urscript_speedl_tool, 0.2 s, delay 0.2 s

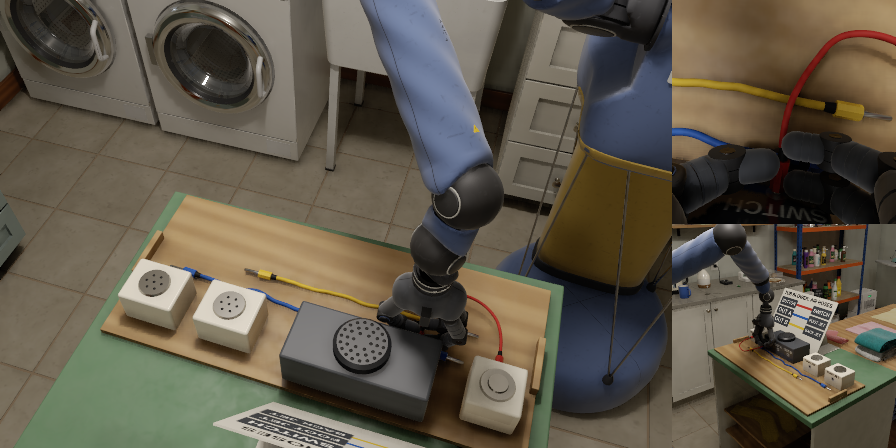R 150 959 555, 3 100 8, 97 -1 -23, 2, tips 0 -15 159, 15 8 161, -15 11 160. Base. Camera 1858, 0 77 64, 100 -1 0

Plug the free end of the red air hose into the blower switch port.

speedl(in_tool([-0.010, 0.000, -0.002, 0.00, 0.02, -0.01]), a=5)
rq_move(255)
set_thumb([0.000, 0.000, 0.000])
set_index([0.000, 0.000, 0.000])
set_middle([0.000, 0.000, 0.000])
set_base([0.000, 0.000, 0.00])
